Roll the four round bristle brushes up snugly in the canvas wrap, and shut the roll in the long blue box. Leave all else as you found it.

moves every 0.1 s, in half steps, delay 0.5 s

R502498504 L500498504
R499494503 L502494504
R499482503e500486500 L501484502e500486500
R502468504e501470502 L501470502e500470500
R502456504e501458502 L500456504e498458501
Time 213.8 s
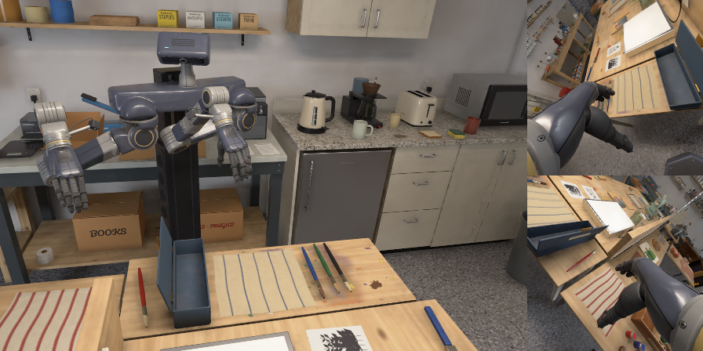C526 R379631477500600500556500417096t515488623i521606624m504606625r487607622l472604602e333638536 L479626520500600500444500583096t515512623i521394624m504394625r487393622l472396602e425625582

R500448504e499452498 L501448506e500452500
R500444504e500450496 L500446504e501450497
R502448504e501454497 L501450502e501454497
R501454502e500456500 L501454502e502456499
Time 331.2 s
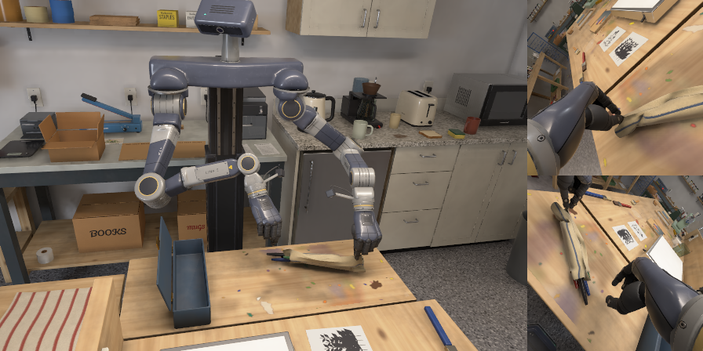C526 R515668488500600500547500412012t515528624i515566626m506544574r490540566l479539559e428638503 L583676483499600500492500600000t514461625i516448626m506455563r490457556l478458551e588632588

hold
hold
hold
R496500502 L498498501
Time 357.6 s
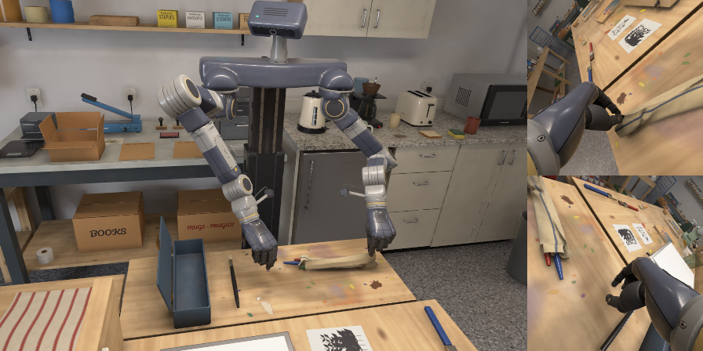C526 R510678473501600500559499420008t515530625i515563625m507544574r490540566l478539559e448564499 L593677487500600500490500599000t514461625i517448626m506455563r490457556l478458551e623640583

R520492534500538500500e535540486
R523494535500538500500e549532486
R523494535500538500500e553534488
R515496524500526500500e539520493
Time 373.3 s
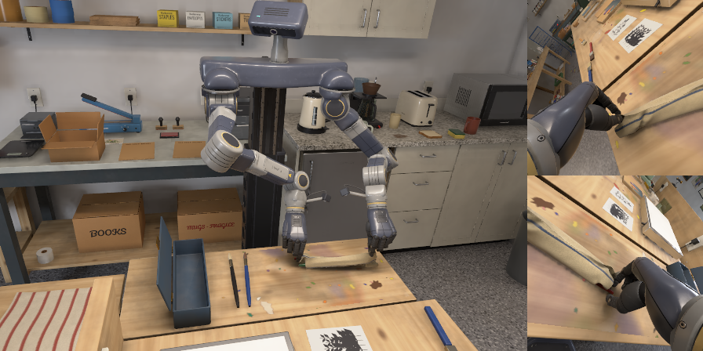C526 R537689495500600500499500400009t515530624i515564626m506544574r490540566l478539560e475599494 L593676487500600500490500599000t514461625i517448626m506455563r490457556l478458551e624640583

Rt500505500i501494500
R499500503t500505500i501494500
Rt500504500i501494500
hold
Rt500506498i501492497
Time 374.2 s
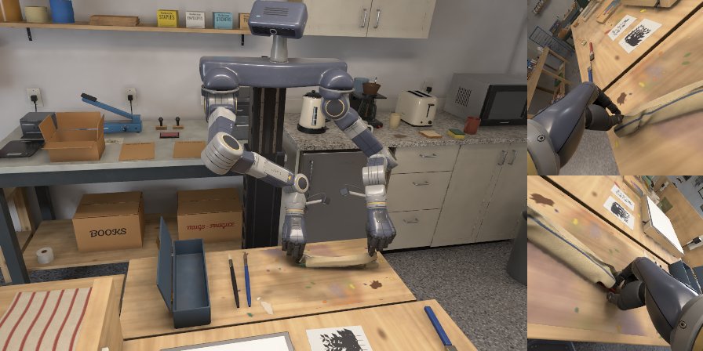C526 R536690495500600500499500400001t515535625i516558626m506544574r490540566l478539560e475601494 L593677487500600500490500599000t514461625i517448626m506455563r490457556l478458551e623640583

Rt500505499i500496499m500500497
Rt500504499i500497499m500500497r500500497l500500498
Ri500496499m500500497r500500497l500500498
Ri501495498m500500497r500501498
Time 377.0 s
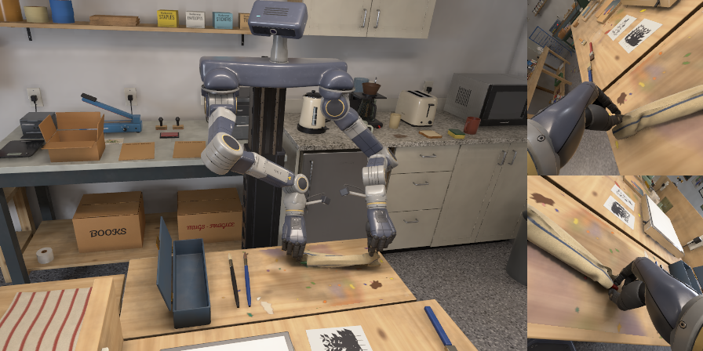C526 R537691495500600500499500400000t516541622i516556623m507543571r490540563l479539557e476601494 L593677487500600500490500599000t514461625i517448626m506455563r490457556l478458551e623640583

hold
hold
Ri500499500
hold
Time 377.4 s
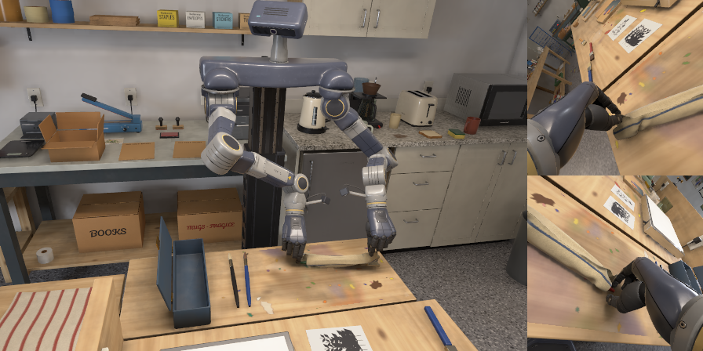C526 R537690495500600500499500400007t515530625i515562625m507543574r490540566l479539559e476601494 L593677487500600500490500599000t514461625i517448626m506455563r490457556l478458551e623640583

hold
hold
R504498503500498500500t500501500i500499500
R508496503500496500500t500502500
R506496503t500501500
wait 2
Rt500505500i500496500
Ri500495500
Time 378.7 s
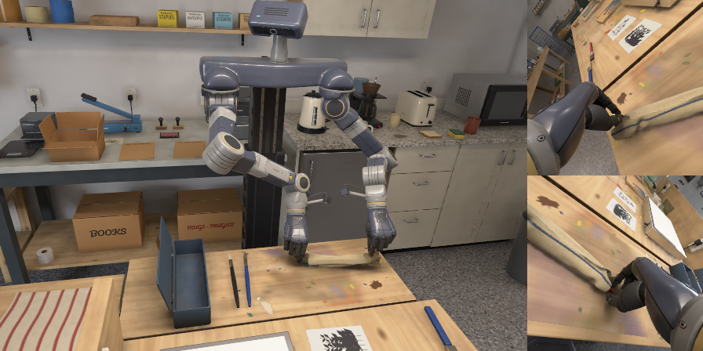C526 R538690496500600500501500400005t515532625i516562625m507543574r490540566l479539559e476600494 L593677487500600500490500599000t514461625i517448626m506455563r490457556l478458551e624640583

Rt501511496i502489496m500500497r500500497l500500497
Rl501500497
Rm500500497r500500497
Rm500500497r499500497l501501498
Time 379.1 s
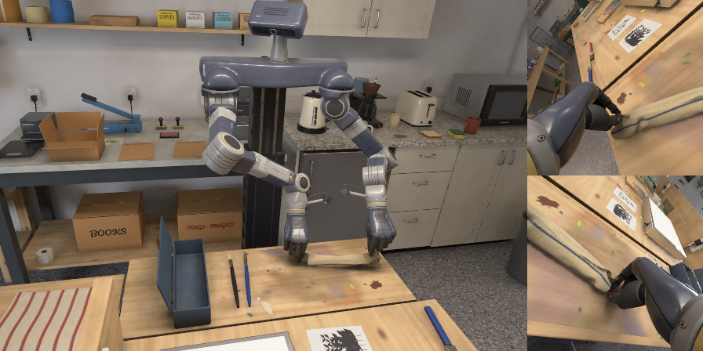C526 R538690496500600500501500400000t515536625i516558626m507543574r490540566l479539559e476600494 L593677487500600500490500599000t514461625i517448626m506455563r490457556l478458551e623640583

Rm500500497l500500498
Rm500500497r500500497l500500498
Rm500500497r500500497l500500498
R496498502
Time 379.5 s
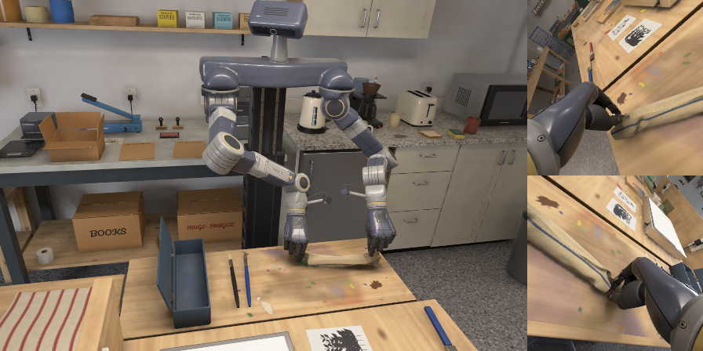C526 R538690496500600500501500400000t515537624i516557626m507543572r491540563l479539556e476600494 L593677487500600500490500599000t514461625i517448626m506455563r490457556l478458551e623640583

R489498501m500500497r500501497l500501498
R480496501
R469494501m500500497l500501498
R457494500e466488495
R450494499m500501498r499501499l500501499e461482495
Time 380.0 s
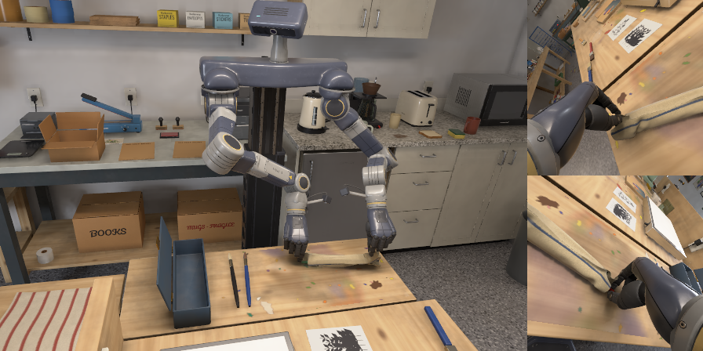C526 R538690496500600500501500400000t515537624i516557626m507543568r490540560l479540554e476600494 L593677487500600500490500599000t514461625i517448626m506455563r490457556l478458551e623640583

R446494497e455482496
R440494493e447480498
R437492488500498500500r500501499e442476501
R438492485t499499501i499501501m499499511r500498510l501497509e441474504
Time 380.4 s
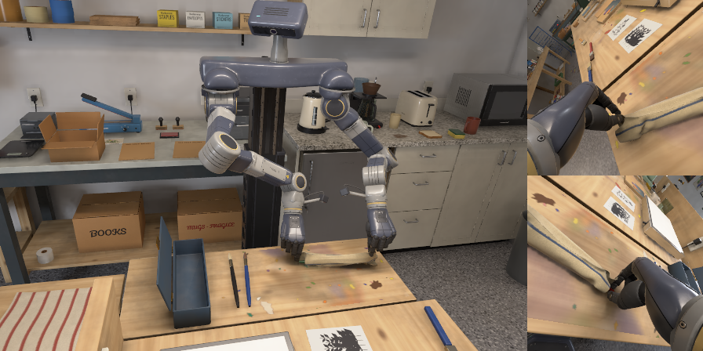C526 R534689496500600500501500400000t515537624i516557626m507544565r490541557l479541552e473600493 L593677487500600500490500599000t514461625i517448626m506455563r490457556l478458551e623640583

R435494484500498500500t500501501i500499501e430482510
R435494484500498500500e414496518
R434492483500498500500t500501500i500499500e408500526
R434492483500498500500t501506498i501494498m500500499r500501499l500501499e413500532
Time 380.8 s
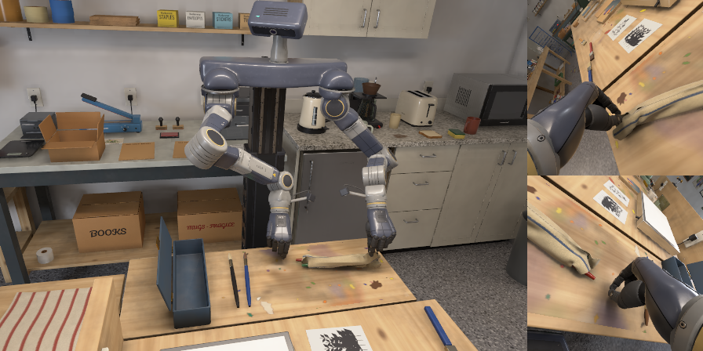C526 R523688495500600500501500400000t515541623i517552624m507544563r490542556l478542551e463596493 L593677487500600500490500599000t514461625i517448626m506455563r490457556l478458551e624640583

R445494486500498500500t501509497i501491497m501500497r500500497l501500497e430496530
R472496494500498500500l501500497
Rt500504499i500496499m500500497r500500497l501500497
R501500502i501496499m500500497r500500497
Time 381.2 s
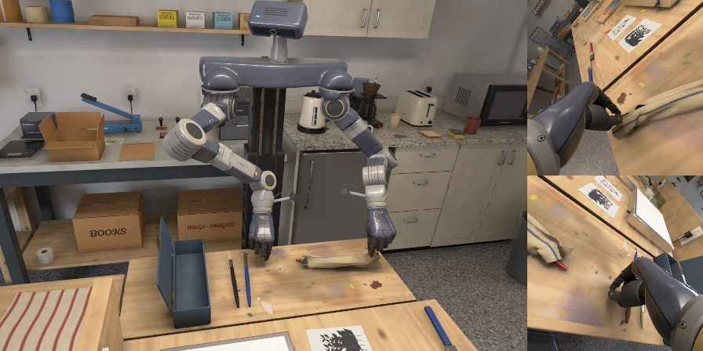C526 R507687490500600500503500400000t515541624i517553626m506543574r490540566l479538560e442592497 L593677487500600500490500599000t514461625i517448626m506455563r490457556l478458551e624640583

Rm500500497l500501498
Rr500501498
Rl500501499
R499498503
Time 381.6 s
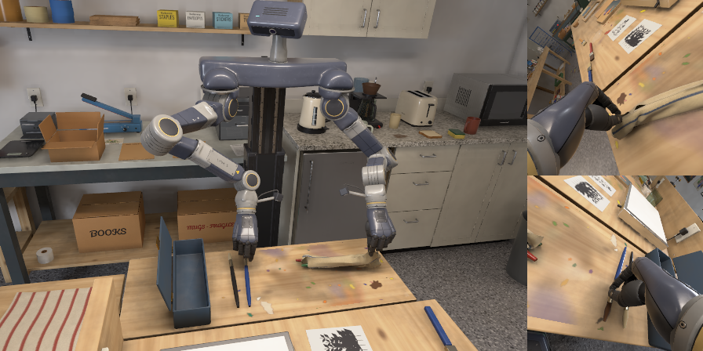C526 R498686488500600500505500400000t515542624i517552625m507543571r490540564l479539557e433592501 L593676487500600500490500599000t514461625i517448626m506455563r490457556l478458551e623640583

hold
hold
hold
hold
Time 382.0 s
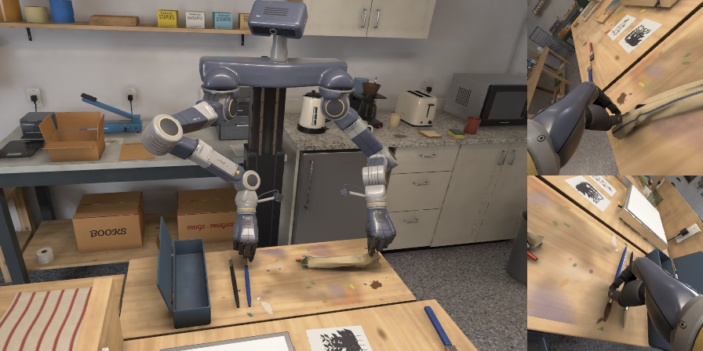C526 R498686488500600500504500400000t515541624i517552626m507543568r490541561l479540555e433592501 L593677487500600500490500599000t514461625i517448626m506455563r490457556l478458551e623640583

Ri501497498
R501498502t501504498
R519492501t500502499i500498499m500500501r500500501l500500501
R540482499t500498499i499501500m500500504r500500502l500500502
R554478499t500492500i499507500m500500506r500498503l500500503e542500480
R557478501t500495500i499505500r500498503l500500503e551502480
R564480505500504500500t500492501i499508501r500499503e561506479
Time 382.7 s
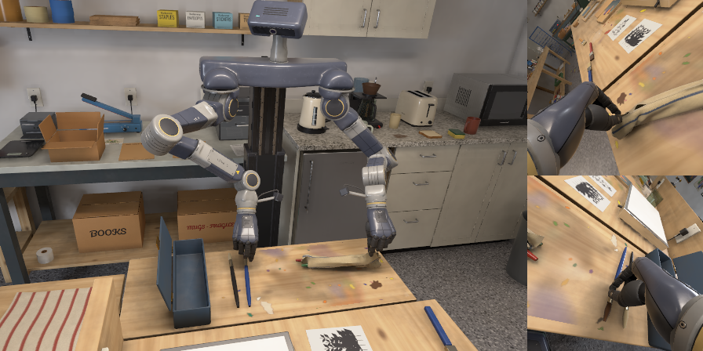C526 R498686488500600500504500400000t515541624i517553625m507543568r490541560l479540554e433592501 L593677487500600500490500599000t514461625i517448626m506455563r490457556l478458551e623640583

R570484508500508500500
R577488514500512500500t500494500i499506500l500499501
R581490516500514500500r500501501e589530489
R557494513498510501500e569514493
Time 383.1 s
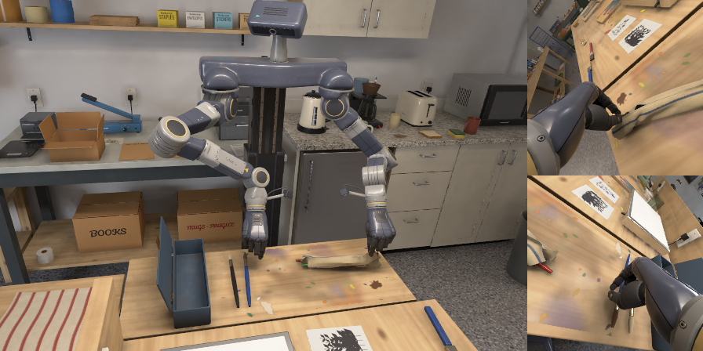C526 R507682487500600500504500400000t515537624i516556625m507543572r490540563l478540557e439592498 L593676487500600500490500599000t514461625i517448626m506455563r490457556l478458551e623640583

R522498507l501500501
hold
hold
R496498502
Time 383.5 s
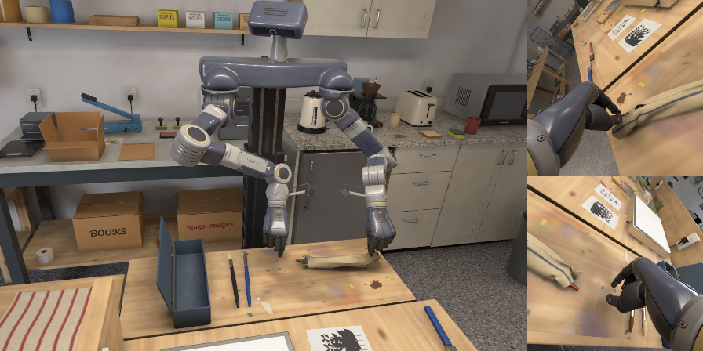C526 R523679489500600500498500400007t515531624i515563626m507544574r490539565l478540559e453596494 L593676487500600500490500599000t514461625i517448626m506455563r490457556l478458551e624640583

hold
hold
hold
hold
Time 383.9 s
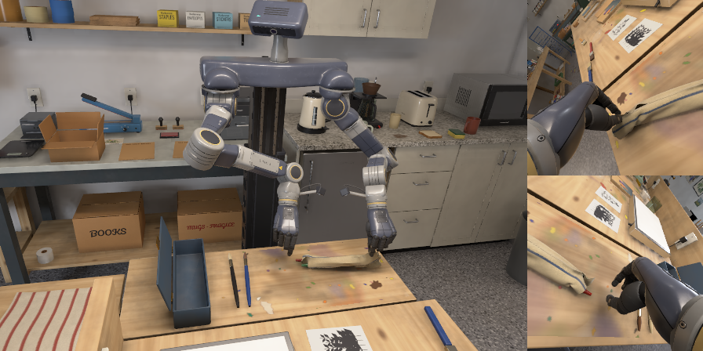C526 R529679490500600500494500400009t515529624i515564625m507544574r490540566l479539560e462598493 L593677487500600500490500599000t514461625i517448626m506455563r490457556l478458551e623640584

hold
R523520510500498500500i500499500
R547538520500494500500t501505499i501495499m500500499r500500499l500500499
R544544520500494500500t500501500i500499500m499500500r500501500l500499500
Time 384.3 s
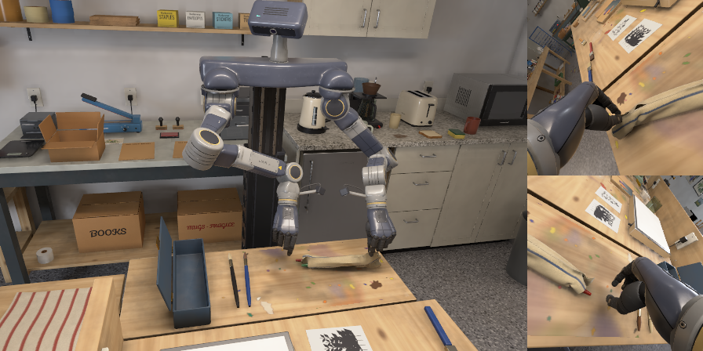C526 R529678490500600500495500400009t515529624i515564625m507544574r490540566l479539560e462598493 L593677487500600500490500599000t514461625i517448626m506455563r490457556l478458551e623640584

R529540512t500503500i500497499r500500499e535524506
R517530507t500498501i499503501m500500501r500500501
R510520502
R503510501
Ri500500499l500501500
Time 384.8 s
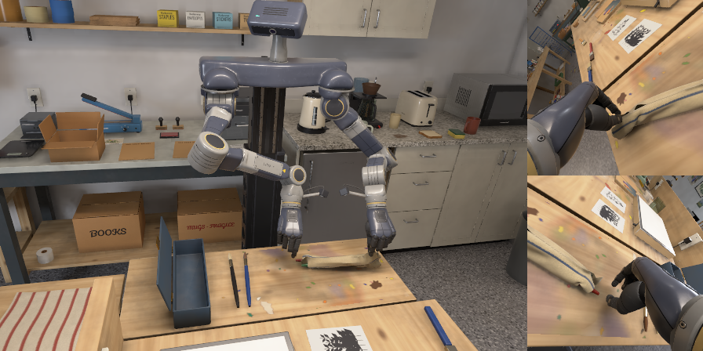C526 R535684493499600500497500400006t515531624i516562625m507544573r490540566l479539559e470603494 L593677487500600500490500599000t514461625i517448626m506455563r490457556l478458551e623640584

Ri500499499
Rt500504500i501494500
Rt500505500i500497501
Rt500505500i500496500
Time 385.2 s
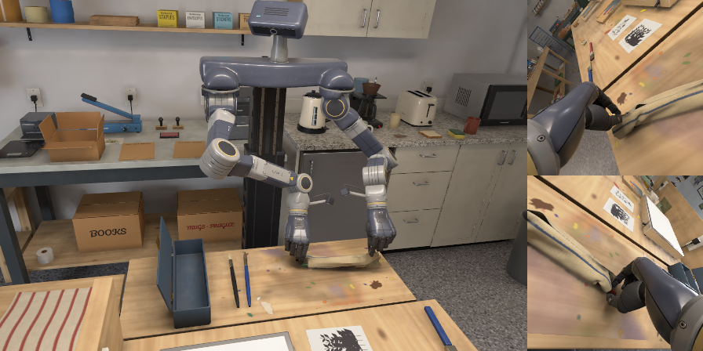C526 R539690493499600500498500400007t515531624i515563626m506543574r490540566l479538560e474606495 L593677487500600500490500599000t514461625i517448626m506455563r490457556l478458551e623640583

Rt500505500i501494500
R499500503t500505500i501494500
Rt500503499i500497499
Rt500509498i501491497m500500498r500500498l500500499
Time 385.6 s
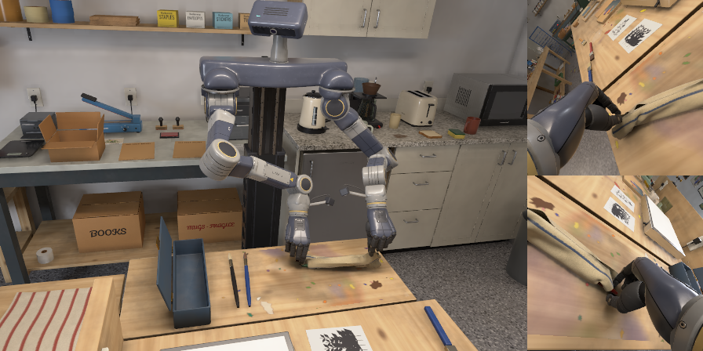C526 R539690493499600500498500400007t515531624i515562625m507544574r490540566l478539560e474606495 L593677487500600500490500599000t514461625i517448626m506455563r490457556l478458551e623640583

Rt501514496i502486495m500500497r500500497l501500497
hold
Rm500500497r500500497
Rm500500497r500500497l501500498
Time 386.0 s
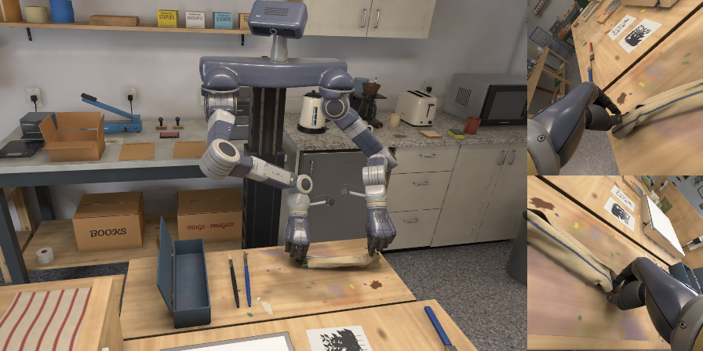C526 R539690493500600500498500400001t515535625i516558627m507544574r490540566l478539560e474606495 L593677487500600500490500599000t514461625i517448626m506455563r490457556l478458551e623640584

Rm500500497l501500498
Rm500500497r500500497l500500498
Rm500500497r500500497l500500498
R496500502t502515495i503485495m500500497l500500498
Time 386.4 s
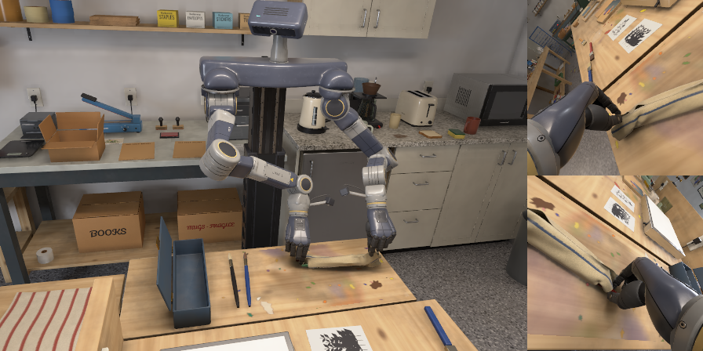C526 R539690493500600500498500400000t515536625i516558626m507544572r490540564l479539557e474606495 L593677487500600500490500599000t514461625i517448626m506455563r490457556l478458551e623640583

R492498502t502522492i504478491m500500497r500501498l500501498
R488498502t502524491i504476490m500500497r500501498l500501498
R487500500
R487500500m500501498r499501498l500501499
R486500503i503476489l500501499
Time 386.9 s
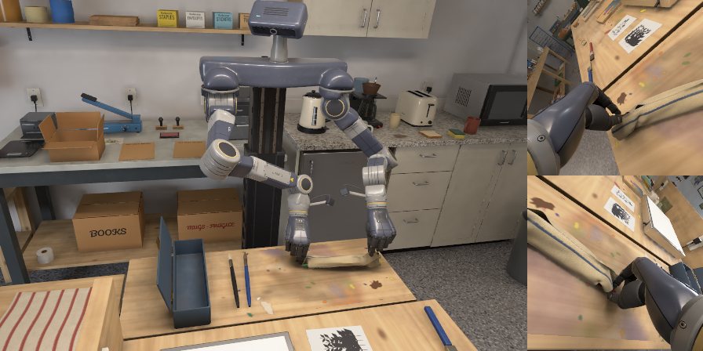C526 R539690493500600500498500400000t515536625i516557626m507544567r490540560l479540554e474606495 L593677487500600500490500599000t514461625i517448626m506455563r490457556l478458551e623640583

R483502502
R485502501t505522491i503477490r500502499
R485502501
R483502502
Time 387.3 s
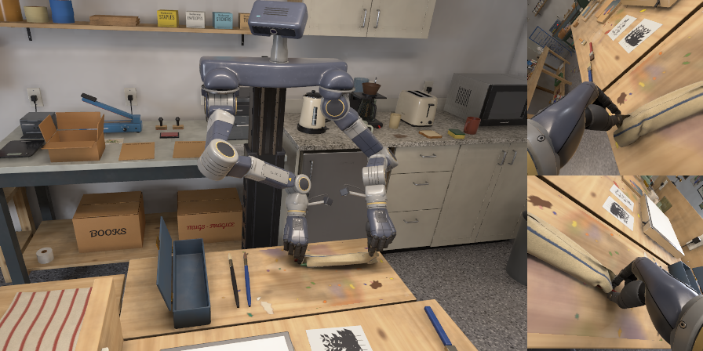C526 R537690493500600500498500400000t515537625i518557626m507544564r490541558l479540552e472606495 L593677487500600500490500599000t514461625i517448626m506455563r490457556l478458551e623640584

R483502502
R483502502e489490497
R485502501
R490502503500500500500
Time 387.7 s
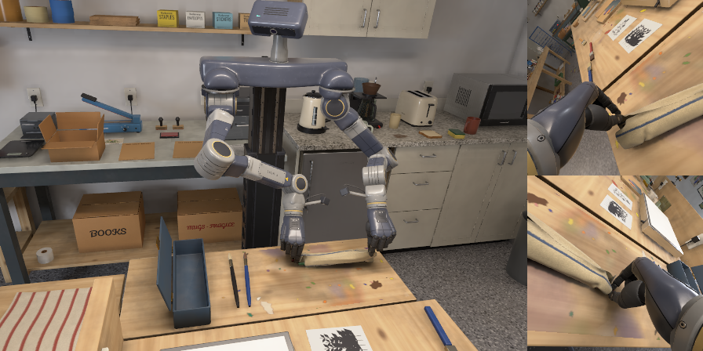C526 R535690493500600500498500400000t512539624i516555626m507545563r490542556l478541551e470606495 L593677487500600500490500599000t514461625i517448626m506455563r490457556l478458551e623640584

hold
Rt503512496i502488495
Rt503506498i501493497m500500502r500499501l500500501
Rt503503499i501496499m500499503r500499503l501499502
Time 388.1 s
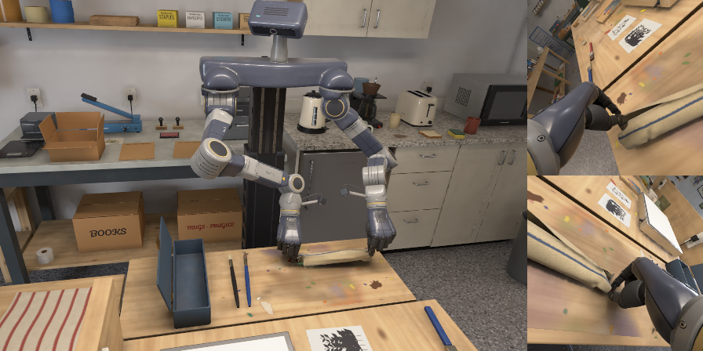C526 R532690493500600500498500400000t513539624i516555626m507545563r490543556l478541551e467604494 L593676487500600500490500599000t514461625i517448626m506455563r490457556l478458551e623640584

Rm500499504r500499504l501499503
Rm500499504l501499503
Rt503504499r500499503
R497506504m500500502
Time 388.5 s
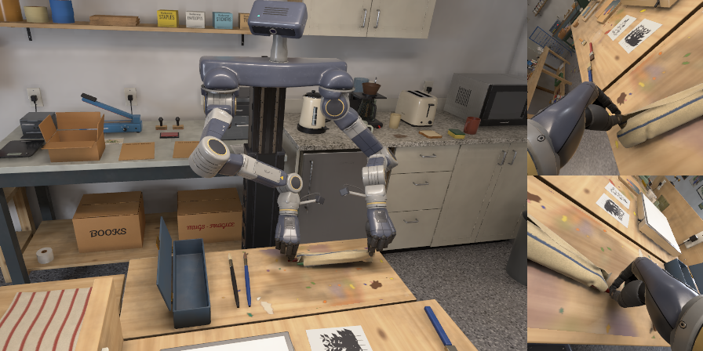C526 R531689493500600499498499400000t513543623i517550624m507545563r490543556l478541551e467604494 L593677487500600500490500599000t514461625i517448626m506455563r490457556l478458551e623640583

Rl500500501
hold
hold
hold
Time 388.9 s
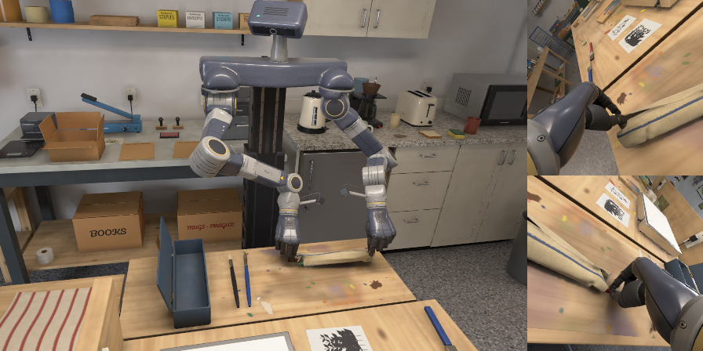C526 R531689493500600499498499400000t513543623i517552625m507544567r490542560l479540554e467604494 L593677487500600500490500599000t514461625i517448626m506455563r490457556l478458551e623640583

hold
hold
Rm500500501
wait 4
R505504504
R514502504
R518500504t503502500i500497499m500500501r500500501l500499501
R518496504t503497501i499502500m500500503r500500502l500500502
R510480502t503491501i499509500m500500504r500499504l500500502
